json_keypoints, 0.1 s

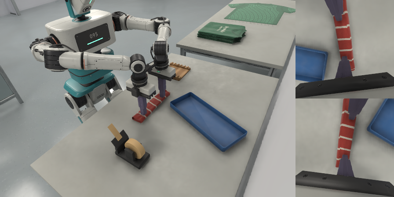R 552 -72 28, 0 0 -100, 99 11 0, 0. L 537 85 28, 0 0 -100, -99 -11 0, 0. Base. Camera 1065 -519 659, -57 53 -63, 73 68 -8
{"right": {"points": [551.6, -72.4, 148.1, 541.8, -73.4, 28.1, 561.7, -71.3, 28.1]}, "left": {"points": [537.8, 84.1, 148.0, 527.5, 83.6, 28.0, 547.4, 85.7, 28.0]}, "base": [0.0, 0.0, 0.000]}

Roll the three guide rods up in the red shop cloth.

{"right": {"points": [558.3, -71.2, 146.1, 548.4, -72.3, 26.1, 568.3, -70.2, 26.1]}, "left": {"points": [543.5, 84.5, 147.0, 533.3, 84.1, 27.0, 553.2, 86.2, 27.0]}}
